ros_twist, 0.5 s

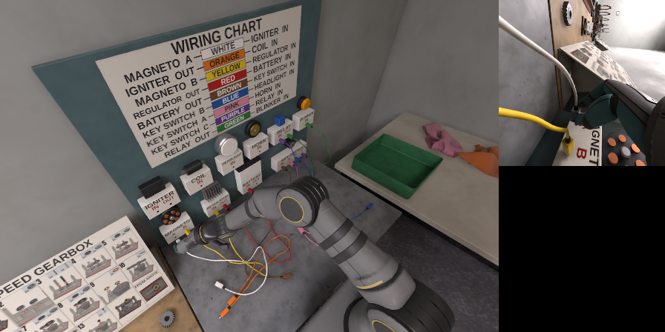R 615 254 73, 73 16 -66, -9 99 14, 2, tips 14 28 104, 14 48 105, 5 38 52. Base. Camera 124 252 800, 60 -40 -69, -62 -78 -8

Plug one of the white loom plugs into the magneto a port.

twist: {linear: {x: 0.014, y: 0.001, z: 0.000}, angular: {x: 0.00, y: 0.00, z: 0.00}}
gripper: {position: 0.000}
thumb: {thumb_x: -0.002, thumb_y: 0.000, thumb_z: -0.002}
index: {index_x: 0.000, index_y: 0.000, index_z: 0.000}
middle: {middle_x: 0.000, middle_y: 0.000, middle_z: 0.000}
cmd_vel: {linear: {x: 0.000, y: 0.000}, angular: {z: 0.000}}
